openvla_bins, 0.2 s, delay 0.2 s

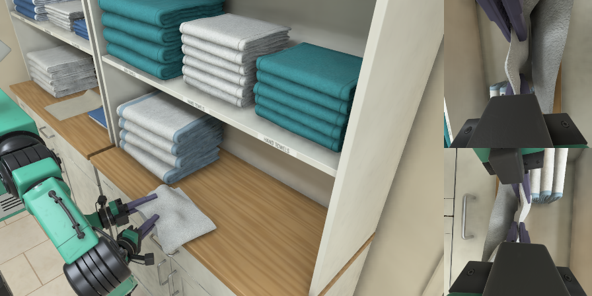R -207 222 1064, 38 -35 85, 17 -88 -44, 5. L -223 167 1135, 88 -33 34, 8 81 59, 6. Camera 810, 0 -84 -55

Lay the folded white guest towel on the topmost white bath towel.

130 125 127 134 124 134 0 130 120 124 132 133 120 0
